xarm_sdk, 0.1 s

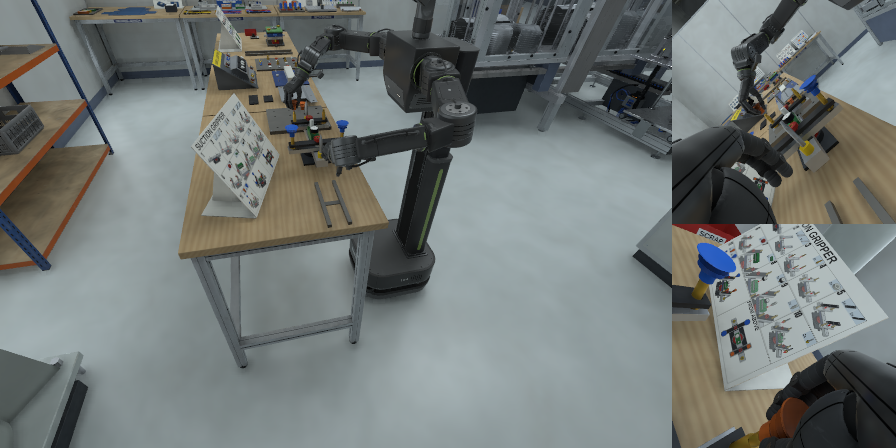R 507 -152 1060, 5 1 -100, 88 47 5, 12, tips 12 26 105, 20 50 105, 5 51 105, -9 36 47, -18 35 43. L 445 355 1070, -1 -34 -94, 0 94 -34, 52, tips 13 -7 105, 20 -71 106, 6 -72 105, -9 -34 55, -18 -33 50. Base. Camera 655 1177 1595, -19 -71 -67, -97 23 2
right.set_servo_cartesian([507.2, -151.5, 1060.0, 177.3, 0.7, 117.8])
right.set_gripper_position(124)
right.move_thumb(12.5, 26.2, 104.7)
right.move_index(19.6, 49.7, 104.7)
right.move_middle(5.4, 51.4, 105.4)
right.move_ring(-8.9, 36.0, 46.9)
right.move_little(-18.3, 34.9, 42.5)
left.set_servo_cartesian([445.2, 354.8, 1070.1, -160.1, -0.4, -179.8])
left.set_gripper_position(548)
left.move_thumb(12.6, -7.0, 104.7)
left.move_index(19.7, -71.4, 105.6)
left.move_middle(5.8, -71.7, 105.4)
left.move_ring(-8.8, -34.2, 55.5)
left.move_little(-17.6, -33.0, 49.8)
base.move(0.0, 0.0, 0.0)

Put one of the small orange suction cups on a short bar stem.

right.set_servo_cartesian([506.4, -151.2, 1057.1, 177.3, 0.7, 117.8])
right.set_gripper_position(0)
right.move_thumb(12.7, 39.4, 100.7)
right.move_index(18.6, 44.5, 102.8)
right.move_middle(5.0, 43.3, 101.7)
right.move_ring(-8.6, 35.8, 46.8)
right.move_little(-17.9, 34.9, 42.4)
left.set_servo_cartesian([445.3, 354.9, 1070.1, -160.1, -0.4, -179.8])
left.set_gripper_position(550)
left.move_thumb(12.7, -6.6, 104.7)
left.move_index(19.7, -71.6, 105.6)
left.move_middle(5.8, -71.8, 105.4)
left.move_little(-17.4, -33.0, 49.8)
base.move(0.0, 0.1, 0.0)
